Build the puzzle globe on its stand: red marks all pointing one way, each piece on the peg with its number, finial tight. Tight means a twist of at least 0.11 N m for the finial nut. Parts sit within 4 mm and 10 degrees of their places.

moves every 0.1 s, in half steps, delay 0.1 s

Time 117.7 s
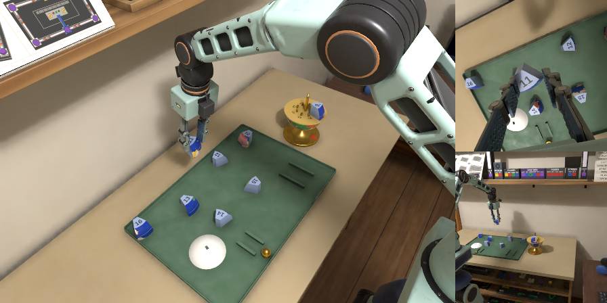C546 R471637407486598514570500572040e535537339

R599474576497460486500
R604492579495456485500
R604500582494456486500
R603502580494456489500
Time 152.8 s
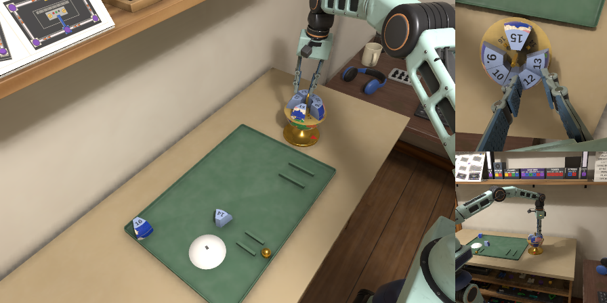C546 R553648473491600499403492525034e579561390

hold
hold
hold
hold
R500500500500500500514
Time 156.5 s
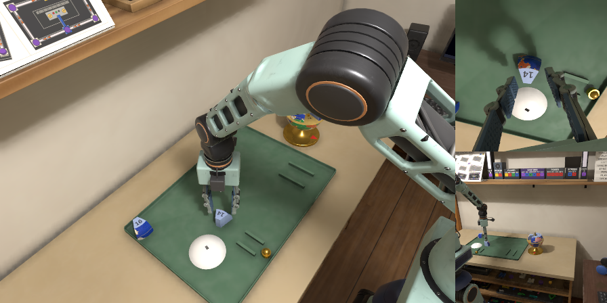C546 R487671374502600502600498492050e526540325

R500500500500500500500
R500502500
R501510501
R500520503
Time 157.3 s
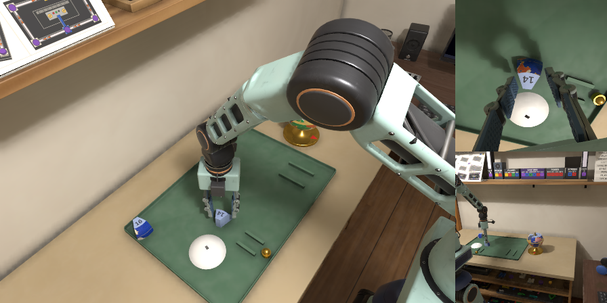C546 R487677374502600502600498492050e524543326

hold
hold
hold
hold
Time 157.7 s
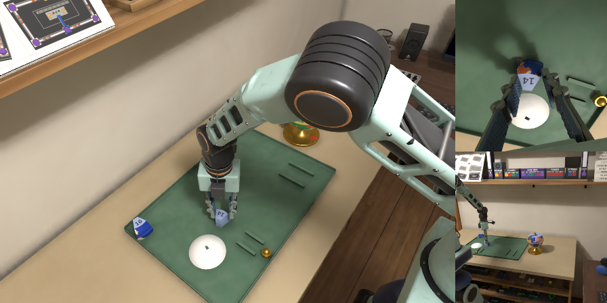C546 R487677374502600502600498492036e524544326

hold
R499498501
R502484504500498500500
R506468508500494500500
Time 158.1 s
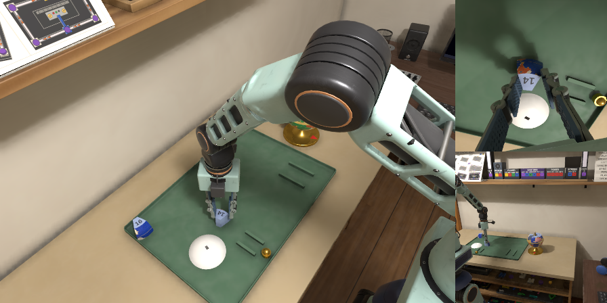C546 R487677374502600502600498492035e524544326

R521452528500480500500
R534442554500464500500
R549438579500446500500e545464542
R561438593500432500500e553466552
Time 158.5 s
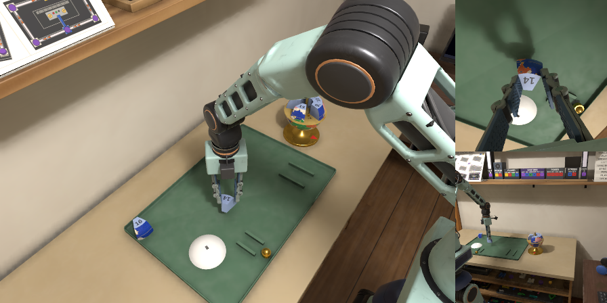C546 R493666383502600502599498513034e530538329

R567440601500428500500e557470559
R570442607503428500500e556478561
R568442608503426500500e556484558
R565440606503426500500
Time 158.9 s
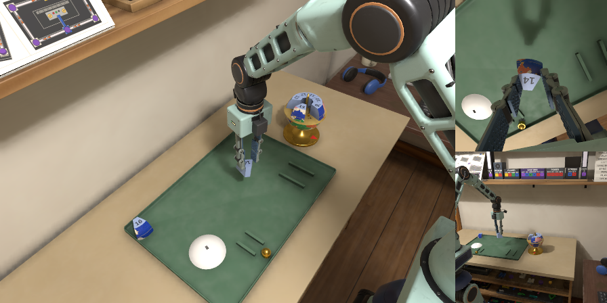C546 R507653405500600504579498562034e542531341

R565438603501426499500
R565442600501426499500
R567460601503426500500
R567482604503426500500
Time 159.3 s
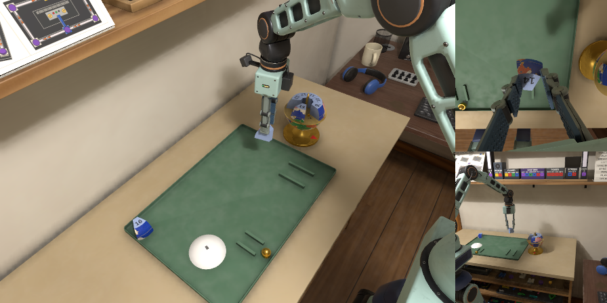C546 R521640427498600504534497594034e554530353

R568494608503424500500
R567500607503424500500
R565502603506426500500
R560502597506432500500
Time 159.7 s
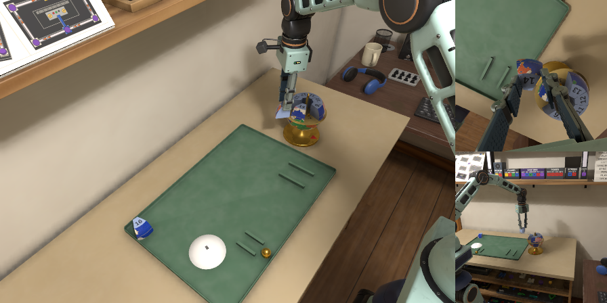C546 R535639450496600503478496597034e563537369

R543498571503448500500
R525498543503468500500
R512498519503486500500
hold
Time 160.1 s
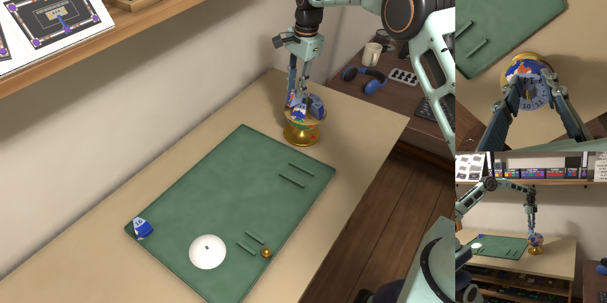C546 R544639463495600503447494585034e570546379

R500500500
hold
hold
hold
R499498501503500500500
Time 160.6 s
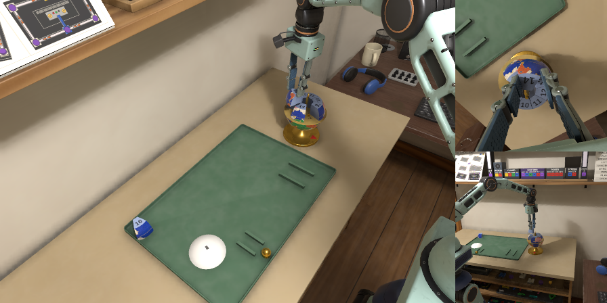C546 R544639463495600504447494585034e570546379

R497498503506502503500
R499504501
R500514500
R503524500
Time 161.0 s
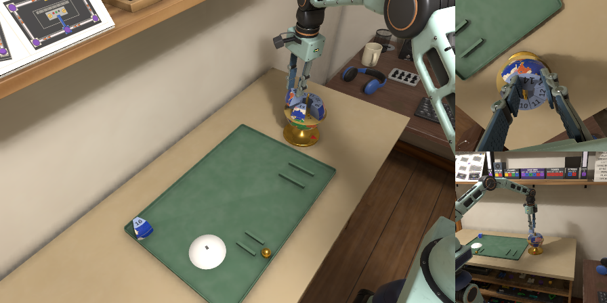C546 R544640463494600506448491585034e571545378

R506530503
R509526503
R507520501
R503510500
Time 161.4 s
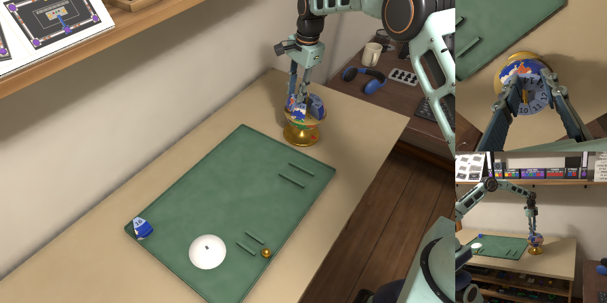C546 R545645464494600506448491585034e571547380

R501504499
hold
hold
R501502501500502500500
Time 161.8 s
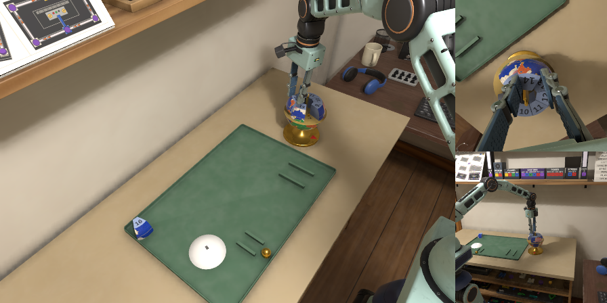C546 R545646464494600506448491585034e571547380

R501504501
R501506501
R501506501
R500506500
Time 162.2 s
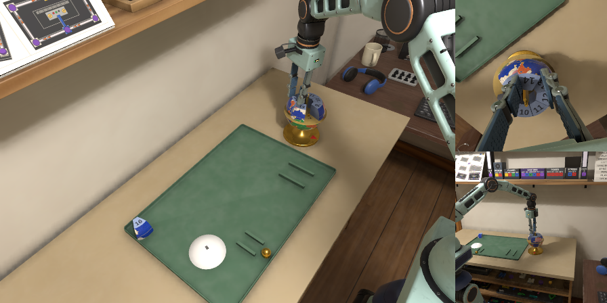C546 R546647464494600506449491585034e571548380

R500506500
hold
R500502500
hold
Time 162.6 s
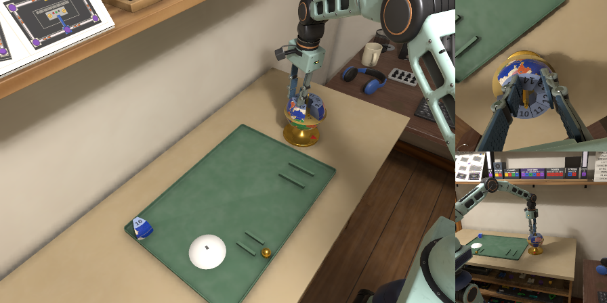C546 R546649464494600506449491585034e571548381

hold
R500500500500500500515
R500500500500500500509
hold
hold
